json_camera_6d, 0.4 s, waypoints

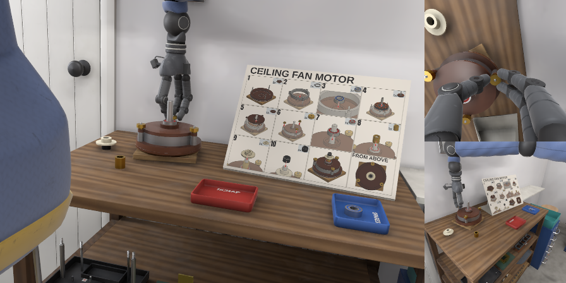R -118 -86 1226, -7 96 26, 53 -19 83, 13, tips 0 -22 176, 15 13 178, -15 14 178. Base. Camera 350, 7 -96 -26
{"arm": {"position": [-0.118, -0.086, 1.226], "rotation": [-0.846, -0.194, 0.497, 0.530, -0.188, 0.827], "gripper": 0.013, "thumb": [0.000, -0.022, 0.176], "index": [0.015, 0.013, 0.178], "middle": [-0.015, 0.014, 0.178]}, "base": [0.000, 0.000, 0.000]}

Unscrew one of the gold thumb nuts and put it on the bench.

{"arm": {"position": [-0.118, -0.087, 1.226], "rotation": [-0.994, -0.043, -0.102, -0.087, -0.266, 0.960], "gripper": 0.000, "thumb": [0.000, -0.012, 0.172], "index": [0.015, 0.005, 0.174], "middle": [-0.015, 0.005, 0.175]}, "base": [0.000, 0.001, 0.000]}
